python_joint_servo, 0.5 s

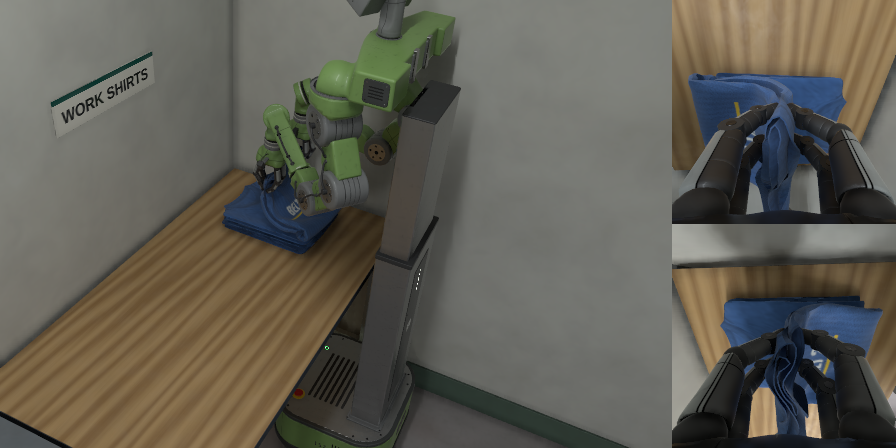R joints 4 -45 68 93 122 146 -63, 368 -219 1010, 7 0 -100, -100 0 -7, 2, tips 18 -1 145, 18 17 144, -18 8 148, -18 -9 147. L joints -38 -28 65 79 117 148 -23, 369 -14 1009, 8 0 -100, 100 0 8, 1, tips 19 7 146, 18 -10 148, -18 -11 149, -18 8 145. Torso joints 832. Base. Camera -456 1583 2195, 27 -76 -59, -91 -40 9
right.servo_j([0.076, -0.791, 1.195, 1.621, 2.127, 2.546, -1.093])
right.gripper.move(0.002)
right.move_thumb(0.018, -0.001, 0.145)
right.move_index(0.018, 0.017, 0.144)
right.move_middle(-0.018, 0.008, 0.148)
right.move_ring(-0.018, -0.009, 0.147)
left.servo_j([-0.666, -0.487, 1.136, 1.381, 2.043, 2.579, -0.398])
left.gripper.move(0.001)
left.move_thumb(0.019, 0.007, 0.146)
left.move_index(0.018, -0.010, 0.148)
left.move_middle(-0.018, -0.011, 0.149)
left.move_ring(-0.018, 0.008, 0.145)
torso.move(0.832)
base.move(0.000, 0.000, 0.000)

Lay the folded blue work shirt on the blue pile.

right.servo_j([0.059, -0.656, 1.311, 1.314, 2.003, 2.680, -1.192])
right.gripper.move(0.000)
right.move_thumb(0.018, 0.027, 0.125)
right.move_index(0.018, -0.016, 0.125)
right.move_middle(-0.018, -0.035, 0.114)
right.move_ring(-0.018, 0.035, 0.115)
left.servo_j([-0.576, -0.356, 1.181, 1.145, 2.062, 2.652, -0.517])
left.gripper.move(0.000)
left.move_thumb(0.019, -0.023, 0.126)
left.move_index(0.018, 0.035, 0.114)
left.move_middle(-0.018, 0.036, 0.114)
left.move_ring(-0.018, -0.033, 0.116)
torso.move(0.835)
